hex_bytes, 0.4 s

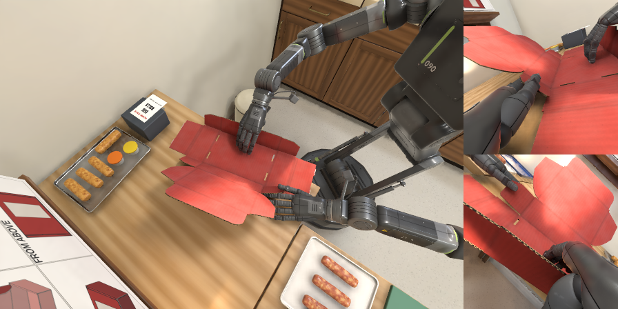R 72 674 420, -10 97 -21, -37 -23 -90, 86, tips 15 -3 124, 21 97 125, 4 98 125, -12 98 121, -28 98 106. L 175 704 210, -40 85 33, 91 41 5, 29, tips 54 -104 74, 26 -143 97, 4 -153 102, -18 -145 98, -40 -123 85. Base. Camera 1539, -1 88 48, 100 1 0

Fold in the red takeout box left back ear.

8008008008008008001B780080080080080080080080080080080080080080080075E82077F5AC804B4EB1782A80680A80F7FD7FE800800800800800800800800800800800800
